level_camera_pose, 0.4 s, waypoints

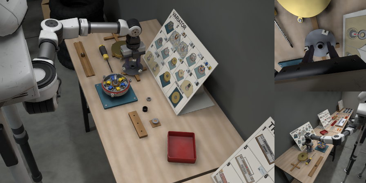R 6 1111 1258, 0 100 0, 94 0 35, 44. Base. Camera 1982, 2 72 70, 100 -3 0
R501778564500600500594500535044 B500500500

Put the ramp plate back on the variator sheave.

R501778564500600500594500535000
